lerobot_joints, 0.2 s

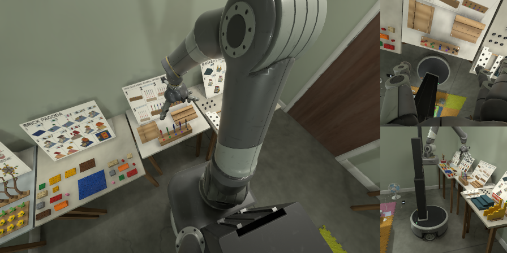R joints 29 13 35 124 -22 46 70, 507 31 1125, 10 3 -99, 34 -94 0, 152, tips 0 -92 176, 30 124 157, 0 90 178, -30 125 157. Torso joints 892. Base. Head -20 58. Camera 5 133 1746, 50 -18 -85, -34 -94 0
{"j1.pos": 28.9, "j2.pos": 13.2, "j3.pos": 34.9, "j4.pos": 123.8, "j5.pos": -21.8, "j6.pos": 46.3, "j7.pos": 70.0, "grip.pos": 100, "thumb_x.pos": 0.0, "thumb_y.pos": -92.4, "thumb_z.pos": 176.1, "index_x.pos": 30.3, "index_y.pos": 124.2, "index_z.pos": 156.8, "middle_x.pos": 0.0, "middle_y.pos": 90.4, "middle_z.pos": 178.1, "ring_x.pos": -30.3, "ring_y.pos": 124.5, "ring_z.pos": 157.2, "t1.pos": 891.7, "forward.pos": 0.0, "left.pos": 0.0, "turn_left.pos": 0.0, "pan.pos": -19.9, "tilt.pos": 58.0}

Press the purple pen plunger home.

{"done": true}
